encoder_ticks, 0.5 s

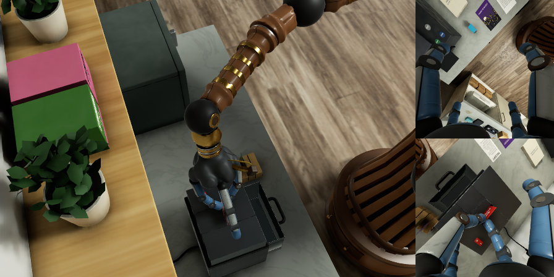R joints 13 76 -81 51 93 -74 34, 877 30 259, 0 41 -91, 100 -1 0, 0, tips 0 -10 178, 115 0 176, 0 9 178, -115 0 176. L joints -2 87 77 93 -87 -103 0, 576 670 434, 0 0 -100, 0 -100 0, 195, tips 0 110 179, 110 0 179, 0 -110 179, -110 0 179. Torso joints 530. Camera 994 434 1317, -12 -49 -86, -94 33 -6
2200,2914,1127,2626,3111,1211,2432,0,0,-10,178,115,0,176,0,9,178,-115,0,176,2025,3036,2929,3106,1056,879,2044,195,0,110,179,110,0,179,0,-110,179,-110,0,179,530

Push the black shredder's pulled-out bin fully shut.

2199,2915,1127,2625,3112,1210,2432,8,0,-14,179,135,0,166,0,14,178,-135,0,166,2025,3036,2929,3106,1056,879,2044,195,0,110,179,110,0,179,0,-110,179,-110,0,179,530
